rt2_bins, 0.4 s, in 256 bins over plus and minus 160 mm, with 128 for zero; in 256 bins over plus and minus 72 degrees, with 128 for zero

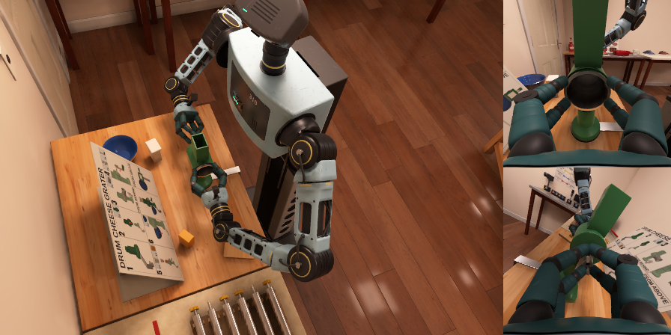R 219 -149 146, 17 98 -6, 87 -13 48, 0, tips 19 -3 130, 19 7 130, -19 9 131, -19 -6 131. L 247 -10 140, -17 -99 0, -99 17 2, 50, tips 19 33 130, 19 -33 130, -19 -32 130, -19 33 130. Base. Camera 548 602 1301, -33 -41 -85, -86 51 8

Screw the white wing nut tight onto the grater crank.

0 129 130 127 128 128 128 255 128 128 128 128 128 128 128 128 128 128 128 128 128 128 128 128 128 128 175 128 128 128 129 128 128 128 128 128 128 128 128 128 128 128
